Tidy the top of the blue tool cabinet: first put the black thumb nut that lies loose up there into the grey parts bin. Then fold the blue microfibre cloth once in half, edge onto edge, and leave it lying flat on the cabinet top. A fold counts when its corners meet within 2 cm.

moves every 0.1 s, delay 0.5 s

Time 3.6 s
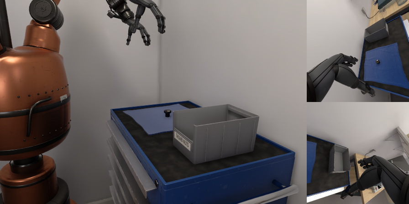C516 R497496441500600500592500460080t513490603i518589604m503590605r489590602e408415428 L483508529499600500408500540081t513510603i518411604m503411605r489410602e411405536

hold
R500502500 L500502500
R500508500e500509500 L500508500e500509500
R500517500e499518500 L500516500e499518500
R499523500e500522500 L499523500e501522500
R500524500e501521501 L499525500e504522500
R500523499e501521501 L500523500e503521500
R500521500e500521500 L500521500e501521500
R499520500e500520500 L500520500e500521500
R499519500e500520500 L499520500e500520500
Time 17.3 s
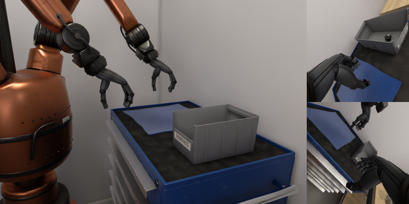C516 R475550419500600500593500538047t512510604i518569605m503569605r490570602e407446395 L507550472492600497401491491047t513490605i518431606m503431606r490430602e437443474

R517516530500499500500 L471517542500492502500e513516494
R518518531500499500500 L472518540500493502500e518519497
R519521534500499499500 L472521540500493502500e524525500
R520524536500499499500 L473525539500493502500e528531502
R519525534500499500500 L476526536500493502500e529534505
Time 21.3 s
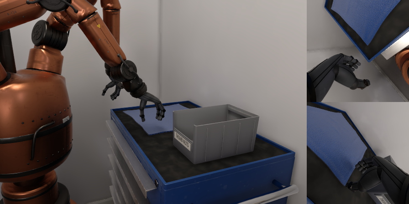C516 R499576461500600500591500542047t512510604i518569605m503569605r490570602e432471432 L449572532445583498432454443047t513490605i518431606m503431606r490430602e451447498

L517495491495503491500e496495509
L514495491495503492500e496496507
L511495493495502493500e497497506
L508496494496501495500
L505497496498501497500
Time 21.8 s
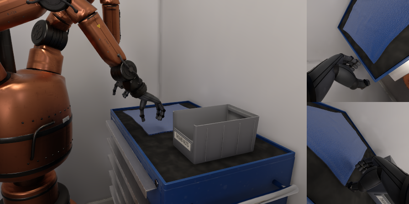C516 R499576461500600500591500542047t512510604i518569605m503569605r490570602e432471432 L463569529466594497418469452047t513490605i518431606m503431606r490430602e448443504

L502498498
hold
hold
hold
R500504501 L500510500502500496500
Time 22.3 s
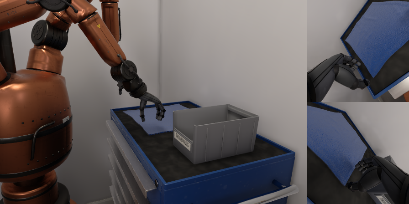C516 R499576461500600500591500542047t512510604i518569605m503569605r490570602e432471432 L470567524478597490413475457047t513490605i518431606m503431606r490430602e447442507

R500509502 L500520500503500492500
R502513502500499500500 L500527499505501490500
R502514502 L500530499506501488500
R501513501 L499528499505500489500
R500511501 L499522499503500492500e519539483
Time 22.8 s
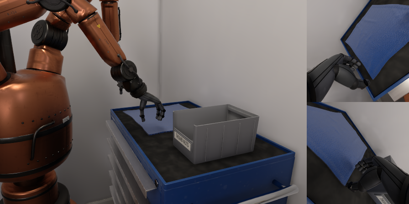C516 R499576461500600500591500542047t512510604i518569605m503569605r490570602e432471432 L470569524481598491412479457047t513490605i518431606m503431606r490430602e449443506

R499511501 L499516500
R499512501 L499513500501500499500
R500512500 L499513500
R500512500 L500512500
R500507500 L500507500
